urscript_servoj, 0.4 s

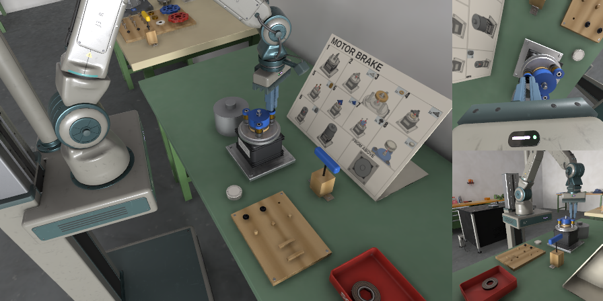R joints -16 27 -17 108 11 47 48, 538 15 182, 0 0 -100, -82 -57 0, 8. Torso joints 545. Base. Camera 247 -672 737, 15 70 -70, 95 -29 -8
servoj([-0.2728, 0.4708, -0.3041, 1.8813, 0.1857, 0.8184, 0.8362])
rq_move(238)
set_torso([0.545])
set_base([0.000, 0.000, 0.0000])

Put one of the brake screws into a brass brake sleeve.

servoj([-0.4350, 0.5069, -0.5152, 1.8835, 0.3294, 0.8365, 1.6231])
rq_move(254)
